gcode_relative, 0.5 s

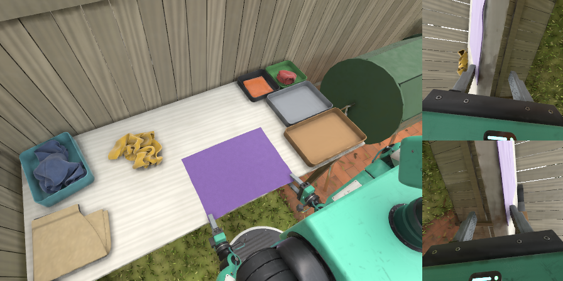R 346 -235 -26, 97 7 -25, 25 0 97, 63. L 345 229 -26, 97 -7 -25, -25 1 -97, 63. Base. Camera 137 357 1067, 47 -25 -85, -44 -90 2

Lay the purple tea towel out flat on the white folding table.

T1 G91 G1 X-17.0 Y0.1 Z-0.6 A0.0 B0.0 C0.0 S61.7
T2 G91 G1 X-19.0 Y0.0 Z0.2 A0.0 B0.0 C0.0 S62.4
